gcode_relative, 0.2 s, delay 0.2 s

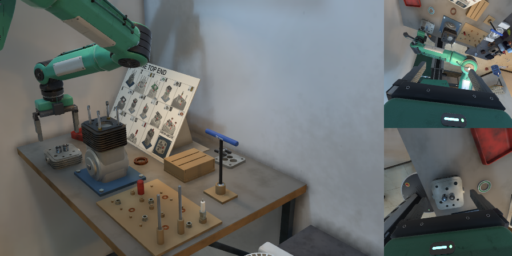R 391 131 86, 0 -1 -100, 95 -30 0, 110. L 604 -59 558, -55 -7 -83, -1 -100 9, 110. Base. Camera -347 -987 610, 74 56 -38, 60 -80 -1

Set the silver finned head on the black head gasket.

T1 G91 G1 X-0.1 Y-0.4 Z-1.3
